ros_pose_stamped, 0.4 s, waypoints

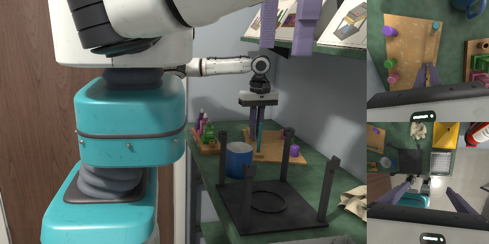R 277 -126 400, 0 0 -100, 0 -100 0, 128. L 425 411 41, 0 0 -100, -100 -10 0, 11. Base. Camera 101 -575 427, 6 95 -32, 100 -6 1
right_pose: {position: {x: 0.2774, y: -0.1262, z: 0.4004}, orientation: {x: 1.000, y: 0.000, z: 0.000, w: 0.000}}
right_gripper: {position: 0.1280}
left_pose: {position: {x: 0.4252, y: 0.4110, z: 0.0408}, orientation: {x: -0.741, y: 0.671, z: -0.001, w: 0.001}}
left_gripper: {position: 0.0110}
base: {forward: 0.0000, left: 0.0000, turn_left: 0.000}

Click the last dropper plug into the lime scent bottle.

left_pose: {position: {x: 0.3072, y: 0.4113, z: 0.1246}, orientation: {x: -0.741, y: 0.671, z: -0.001, w: 0.001}}
left_gripper: {position: 0.0000}
